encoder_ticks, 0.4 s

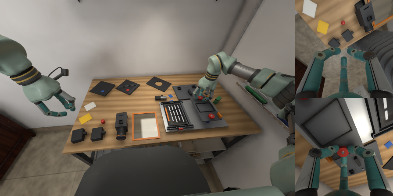R joints 85 54 -87 83 -126 106 144, 542 -386 856, 0 0 -100, 86 51 0, 23, tips 0 -23 146, 16 9 146, -15 9 146. L joints 109 64 -93 119 -106 109 -70, 403 284 997, 0 -18 -98, 0 -98 18, 20, tips 0 18 147, 16 -9 147, -15 -9 147. Torso joints 301. Base. Head -6 46. Camera 106 -8 1337, 69 -7 -72, -10 -100 0
3013,2661,1054,2988,609,3255,3690,23,0,-23,146,16,9,146,-15,9,146,3286,2781,991,3397,845,3291,1254,20,0,18,147,16,-9,147,-15,-9,147,301,0,0,2048,1983,2569

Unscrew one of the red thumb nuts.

3049,2663,996,2988,652,3219,3244,9,0,-14,142,4,2,140,-4,2,140,3286,2781,991,3397,845,3291,1255,20,0,18,147,15,-9,147,-16,-9,147,301,0,0,2048,1983,2567
